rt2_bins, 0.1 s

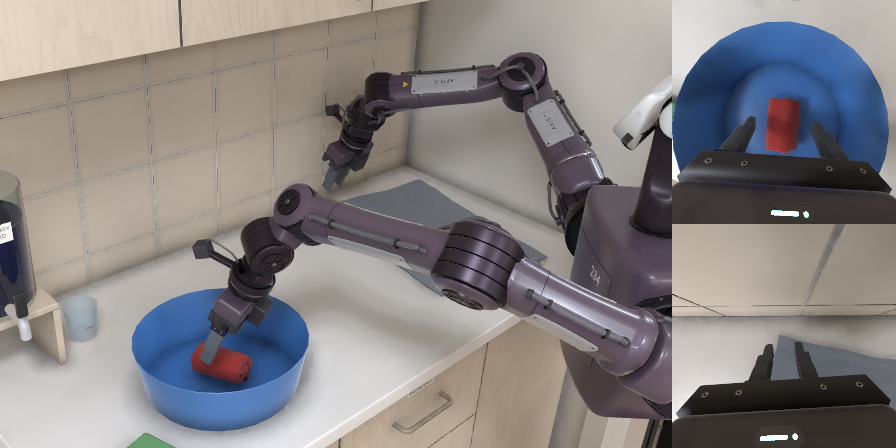R 526 -647 73, 31 -27 -91, -65 -76 0, 30. L 691 -15 80, 35 -14 -93, -36 -93 0, 80. Camera 527 1020 853, -1 -88 -47, -100 -2 5

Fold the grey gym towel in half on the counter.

0 128 128 128 128 128 128 186 121 126 144 127 128 124 68
